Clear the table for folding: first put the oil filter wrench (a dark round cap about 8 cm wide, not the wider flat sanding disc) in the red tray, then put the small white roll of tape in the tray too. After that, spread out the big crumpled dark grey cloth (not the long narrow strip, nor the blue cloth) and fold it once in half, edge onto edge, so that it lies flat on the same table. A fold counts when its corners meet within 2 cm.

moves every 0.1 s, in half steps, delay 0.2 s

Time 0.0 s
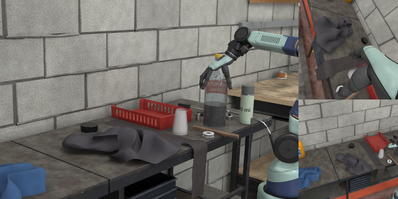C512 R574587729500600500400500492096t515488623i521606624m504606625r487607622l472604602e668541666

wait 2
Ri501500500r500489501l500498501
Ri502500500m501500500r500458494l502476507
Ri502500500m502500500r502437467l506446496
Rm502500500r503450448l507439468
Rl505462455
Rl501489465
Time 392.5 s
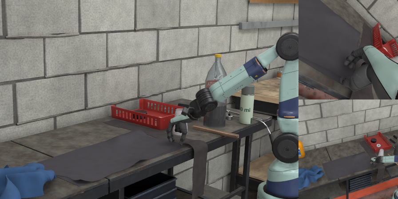C512 R533643718494600505424492564032t515524625i524570626m506570625r490540566l479539560e633537678

hold
R498498499497500497500
R500500500
hold
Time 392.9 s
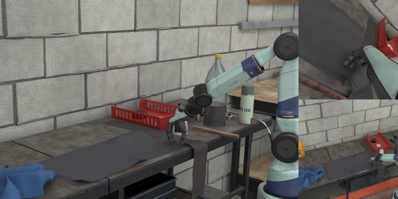C512 R534643717502600498424503565033t515523625i524571626m506571625r490540566l479539560e631537679

hold
R500506500
R500510500
R499516502
R497516501
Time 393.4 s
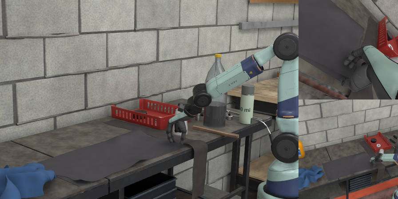C512 R534643717503600498424503565033t515523625i524571626m506571625r490540566l479539560e631537679

R497518501
R499516502
R500512500
hold
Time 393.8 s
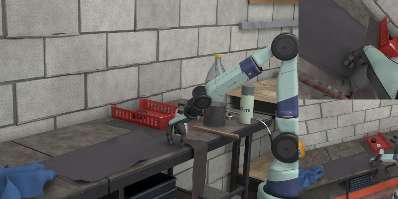C512 R534646717503600498424503565033t515523625i524571626m506571625r490540566l479539560e629537680

Ri500501500
hold
hold
R502506501505500504500
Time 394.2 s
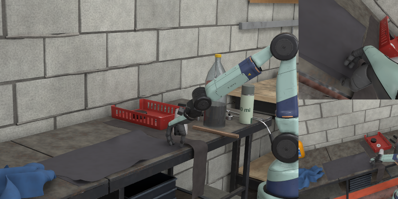C512 R533647717502600498424503565032t515523625i524570625m506570625r490540566l479539560e629537680

R503506499507500509500
R503506497i500502500m500501501
hold
hold
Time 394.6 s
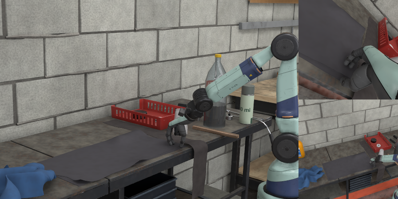C512 R533647718499600501424499565032t515523625i524570625m506570625r490540566l479539560e629537680

hold
R502504501500500500500m500501501
hold
Rm500502501
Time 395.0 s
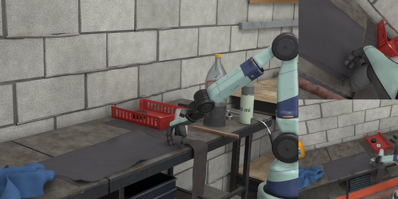C512 R534647717498600502424497565033t515523625i524571625m506570625r490540566l479539560e629537679

hold
Rt500506500i500496500m500495500
hold
Ri500496500m500495500
Rt500502499i500501500m500499500
